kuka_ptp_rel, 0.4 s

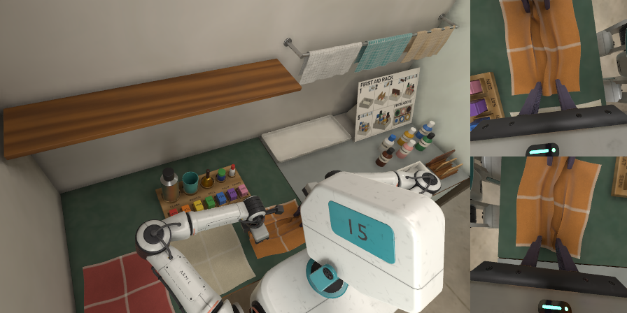R joints 98 74 -98 139 -85 76 -19, 303 -214 775, 2 21 -98, 100 -10 0, 36. L joints 98 21 -98 119 -86 70 2, 322 -17 775, -2 -21 -98, -100 10 0, 37. Torso joints 203. Base. Camera 39 354 1792, 50 -37 -79, -47 -88 12

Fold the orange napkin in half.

R: PTP_REL {A1 -0.01, A2 0.08, A3 0.01, A4 0.13, A5 0.03, A6 0.04, A7 0.08}
R: GRIP(30.2)
L: PTP_REL {A1 0.03, A2 0.01, A3 -0.01, A4 0.12, A5 -0.17, A6 -0.06, A7 0.11}
L: GRIP(30.7)
